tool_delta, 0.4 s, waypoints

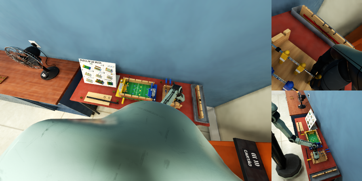R 430 924 380, -17 98 3, 97 18 -16, 6, tips 20 42 148, 31 67 150, 8 69 150, -13 49 77. Base. Head 20 62. Camera 984, 0 88 47, 100 0 0

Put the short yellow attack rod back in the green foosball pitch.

R500499496500500500494t502517495i498492497m499490496r500500496 B500500500
